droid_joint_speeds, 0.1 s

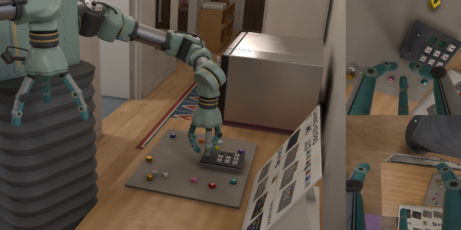R joints 109 39 -89 130 -106 111 146, 353 -144 320, 0 0 -100, 0 100 0, 142, tips 0 -82 147, 71 41 147, -71 41 147. L joints 54 58 -65 107 -144 107 87, 444 340 75, 1 0 -100, 23 97 0, 29, tips 0 22 147, 19 -11 147, -20 -11 146. Torso joints 502. Base. Camera 1136 -648 690, -59 71 -38, 76 65 4

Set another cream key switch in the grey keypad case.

[0.00, 0.00, 0.00, 0.00, 0.00, 0.00, 0.00, 0.00, 0.000, 0.000, 0.000, 0.000, 0.000, 0.000, 0.000, 0.000, 0.000, 0.15, -0.20, -0.32, 0.43, -0.09, 0.09, -0.57, 0.79, 0.000, 0.000, 0.000, 0.000, 0.000, 0.000, 0.000, 0.000, 0.000, 0.000, 0.000, 0.000, 0.00]
